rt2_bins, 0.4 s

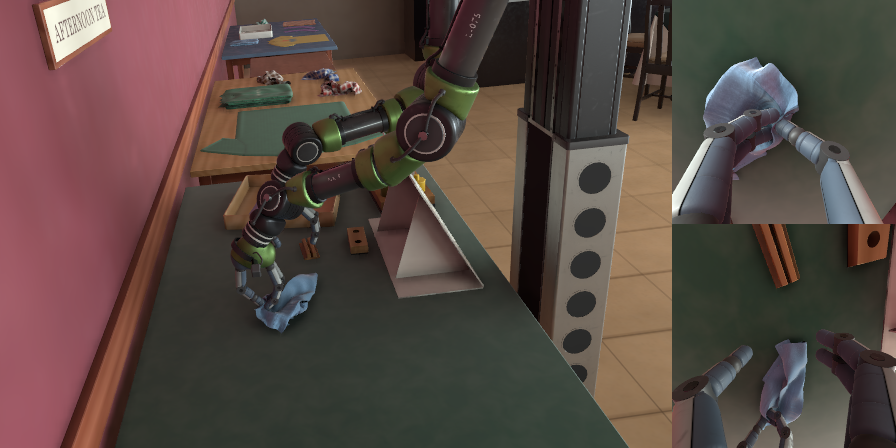R 449 -160 92, -14 3 -99, -97 18 14, 70, tips 0 -44 145, 12 43 147, -12 43 147. L 536 15 41, -1 0 -100, 100 -1 -1, 0, tips 0 0 143, 12 -13 146, -12 -19 145. Base. Camera 455 1166 743, -7 -90 -42, -99 11 -7

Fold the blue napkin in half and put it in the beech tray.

0 128 128 128 128 128 128 113 128 128 128 128 128 128 128 128 128 127 127 131 128 128 128 255 128 128 128 128 128 128 128 128 128 128 128 128
